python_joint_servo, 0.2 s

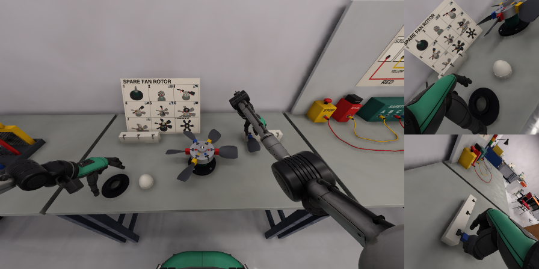R joints 58 4 -26 49 -13 -106 97, 619 -252 75, 0 0 -100, 2 -100 0, 19, tips 15 23 124, 15 71 125, 7 43 74, -10 40 66, -21 39 59. L joints 101 102 -123 124 67 -32 10, 378 357 57, 0 -1 -100, -94 34 -1, 96, tips 15 12 123, 24 -106 124, 6 -106 125, -10 -41 65, -22 -39 59. Torso joints 296. Base. Head 0 39. Camera 117 0 537, 73 0 -69, 0 -100 0
right.servo_j([1.019, 0.077, -0.462, 0.853, -0.233, -1.853, 1.698])
right.gripper.move(0.019)
right.move_thumb(0.015, 0.023, 0.124)
right.move_index(0.015, 0.071, 0.125)
right.move_middle(0.007, 0.043, 0.074)
right.move_ring(-0.010, 0.040, 0.066)
right.move_little(-0.021, 0.039, 0.059)
left.servo_j([1.762, 1.777, -2.151, 2.160, 1.172, -0.556, 0.170])
left.gripper.move(0.096)
left.move_thumb(0.015, 0.012, 0.123)
left.move_index(0.024, -0.106, 0.124)
left.move_middle(0.006, -0.106, 0.125)
left.move_ring(-0.010, -0.041, 0.065)
left.move_little(-0.022, -0.039, 0.059)
torso.move(0.296)
base.move(0.000, 0.000, 0.000)
head.move(0.001, 0.681)

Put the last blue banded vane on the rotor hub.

right.servo_j([1.016, 0.073, -0.462, 0.838, -0.234, -1.839, 1.705])
right.move_index(0.015, 0.070, 0.125)
left.move_little(-0.021, -0.039, 0.059)
